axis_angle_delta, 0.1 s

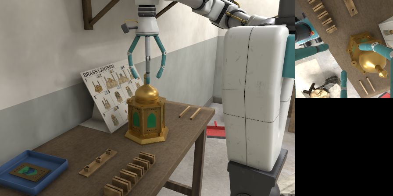R 427 -145 298, 1 -1 -100, 64 -76 1, 79, tips 0 -46 199, 40 23 199, -40 23 199. Base. Camera -82 499 511, 59 -74 -33, -79 -62 -1

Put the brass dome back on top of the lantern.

position: -1.4 1.8 0.1; rotation: 0.72 0.69 -0.06 0.6; gripper: 7.9; thumb: 0.0 0.0 -0.1; index: 0.0 0.0 0.0; middle: 0.0 0.0 0.0
base: 0.0 0.0 0.0
